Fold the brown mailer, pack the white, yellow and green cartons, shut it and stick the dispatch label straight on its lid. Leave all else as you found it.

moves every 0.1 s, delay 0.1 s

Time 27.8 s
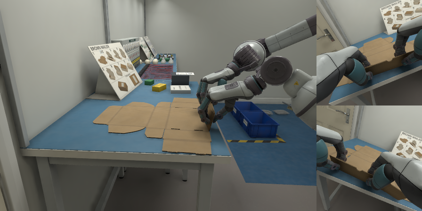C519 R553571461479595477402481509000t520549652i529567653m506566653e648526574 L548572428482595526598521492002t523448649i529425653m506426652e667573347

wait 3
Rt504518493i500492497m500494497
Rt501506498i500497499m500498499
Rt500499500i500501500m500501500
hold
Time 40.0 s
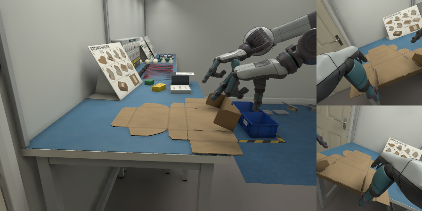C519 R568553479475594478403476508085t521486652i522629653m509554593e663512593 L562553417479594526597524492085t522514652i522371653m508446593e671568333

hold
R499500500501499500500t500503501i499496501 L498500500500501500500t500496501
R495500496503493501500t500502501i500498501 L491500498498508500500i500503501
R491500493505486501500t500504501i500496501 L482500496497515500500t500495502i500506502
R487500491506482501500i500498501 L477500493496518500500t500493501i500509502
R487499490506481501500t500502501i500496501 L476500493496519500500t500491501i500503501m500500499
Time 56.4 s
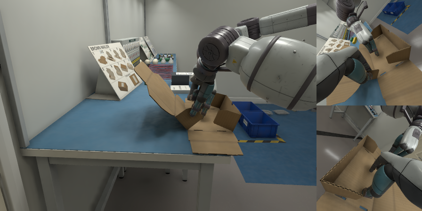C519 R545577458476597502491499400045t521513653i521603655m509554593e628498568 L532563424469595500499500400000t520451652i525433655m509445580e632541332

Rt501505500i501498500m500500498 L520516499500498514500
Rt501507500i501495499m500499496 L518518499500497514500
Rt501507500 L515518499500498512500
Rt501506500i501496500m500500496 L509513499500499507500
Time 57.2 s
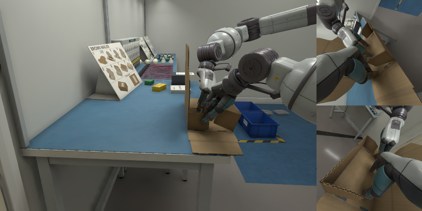C519 R545577458476597502491500400046t520512653i520602654m509554586e627497568 L541570423447585498503500400000t521451652i525433655m509444578e646548324

Rm500500502
Rt501502501i501500501m500500503
hold
Rt501502500m500500502 L499505500t505482494i503518493m500500501
L499507500t506475490i505525489
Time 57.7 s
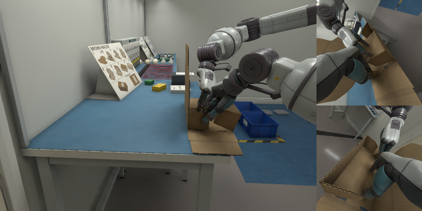C519 R545577458476597502491500400046t520512653i520602654m509554589e627497568 L541570423447584498503500400000t521451652i525433655m509444578e647548324

Rm500500501 L499510500t506475490i505526488
Rm500500501 L498511500t506475490
R499514501 L498511500
Rm500500501
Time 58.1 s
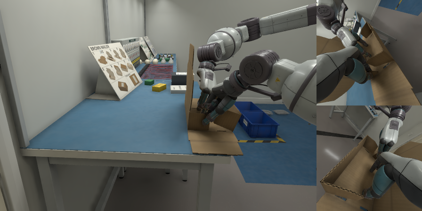C519 R545577458476597502491499400046t520512653i520602655m509554591e628498568 L541571423446584499503501400000t521450652i525433655m509444579e647548324

R499515501
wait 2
R498492502t502505500i501499500
R499471505t502512500i502492500m500500499e501483507 L497512500
R499457516496500500500t502521498i502482498m500500496e512481520 Lt504474489m500500499
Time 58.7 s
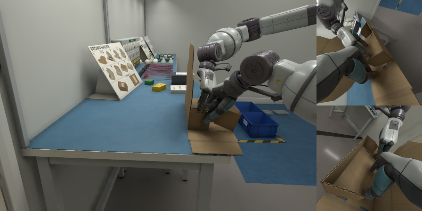C519 R545575459476597502491500400043t521515653i521601655m509554591e628495569 L541571423446584499503501400000t521450652i525434654m509444579e647548324

R503460531492500500500t501522497i502480497e525488532
R505469546489500500500t499496501i499502501m500500503e536499539
R503474551487500501500t499491502i499506502e541505538
R497485555485500500500t499494502i499502502e541514532
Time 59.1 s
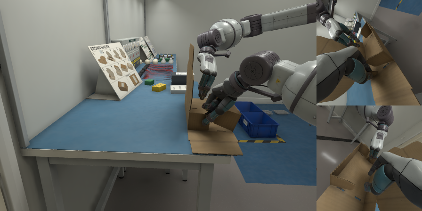C519 R547558471475596491491489401023t521528652i522589654m509554590e641493583 L541571423446584499503501400000t520450652i525434654m509444578e648548324

R491497557484500499500t500504500i500495500e536522523
R486506560483500499500t501507500i501494500e531528515
R482509559483500499500t500506500i501493500e524529508
R474513550485499499500t500504500e508527496
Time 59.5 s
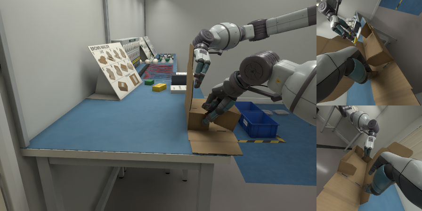C519 R544556493475592470491467406020t522529653i523586655m509554592e654502590 L541571423446584499503501400000t520450652i525434654m509444578e648548324

R466518535488499499500t500504500e491525484 L498512500
R465525515492500500500t500503499i500496499e482523477
R473533501t500506498i501493498m500500497e482521477
R488535493t500501500i500501500m500500501e490517484
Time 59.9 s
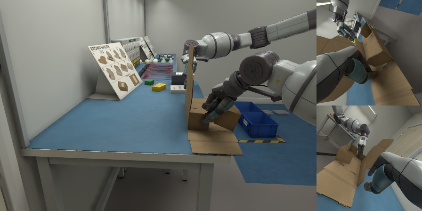C519 R532563504476586456492453412013t522534653i523580655m509554592e648512583 L541571423446584499503501400000t520450652i525434654m509444578e648548324

R502529492t500501500i500499500m500500501e501512494
R519519492502501500500t500503500i500497500m500500498e514505509
R530507491504501501500t500499501i500502501m500500501e523496520
R533501483508501502500m500500501e522486523
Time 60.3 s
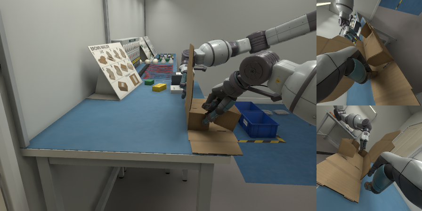C519 R535572501475587458491454411008t522537652i524577654m509554591e652514585 L541571423446584499503501400000t520450652i525434654m509444578e648548324

R529498474513501503500i499505501
R520497465517501503500i499503500
R511497460519501503500
R500496459519501503500e468465489
